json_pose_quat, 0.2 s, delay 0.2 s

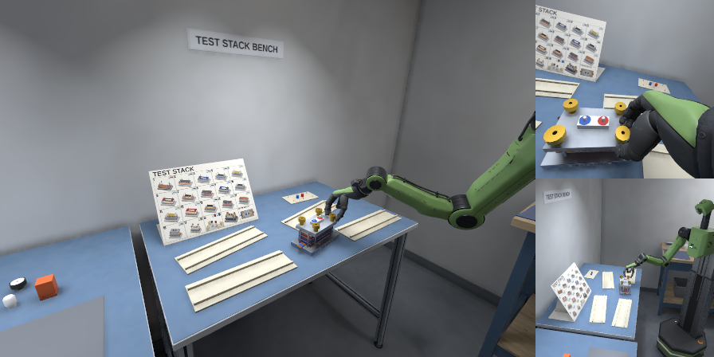R 584 -288 111, 27 24 -93, 66 -75 0, 36, tips 12 21 124, 24 72 126, 8 72 125, -10 42 60. Base. Camera 539 613 559, 31 -89 -32, -94 -33 1
{"arm": {"position": [0.584, -0.288, 0.111], "rotation": [0.065, -0.921, -0.345, -0.171], "gripper": 0.036, "thumb": [0.012, 0.021, 0.124], "index": [0.024, 0.072, 0.126], "middle": [0.008, 0.072, 0.125], "ring": [-0.010, 0.042, 0.060]}, "base": [0.000, 0.000, 0.000]}

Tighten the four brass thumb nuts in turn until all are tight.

{"arm": {"position": [0.584, -0.288, 0.115], "rotation": [0.063, -0.921, -0.345, -0.168], "thumb": [0.015, 0.022, 0.124], "index": [0.023, 0.072, 0.126], "middle": [0.006, 0.072, 0.125], "ring": [-0.010, 0.040, 0.066]}}
